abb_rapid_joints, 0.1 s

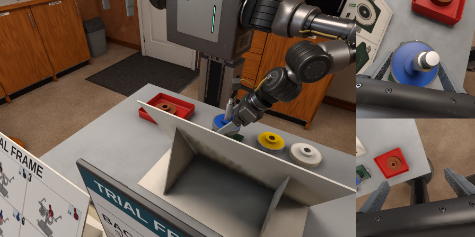R joints 157 3 -134 99 -39 61 -172, 456 -77 370, 0 0 -100, 0 -100 0, 110. L joints 110 80 -117 130 -50 13 -113, 393 328 84, 15 -56 -82, -97 -26 0, 89. Torso joints 710. Camera 921 571 553, -59 -50 -63, -65 76 1
T_ROB_R: MoveAbsJ [157.3,2.5,-134.2,98.7,-39.0,61.0,-172.4], vmax, fine, tool0;
T_ROB_R: g_MoveTo 110.0;
T_ROB_L: MoveAbsJ [109.8,80.0,-116.8,129.5,-50.3,13.1,-113.4], vmax, fine, tool0;
T_ROB_L: g_MoveTo 89.0;
Set_torso [709.8];

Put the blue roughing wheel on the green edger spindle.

T_ROB_R: MoveAbsJ [157.3,2.6,-134.2,98.8,-39.0,61.0,-172.3], vmax, fine, tool0;
T_ROB_L: MoveAbsJ [108.9,80.0,-117.1,129.3,-49.5,12.5,-114.0], vmax, fine, tool0;
T_ROB_L: g_MoveTo 79.0;
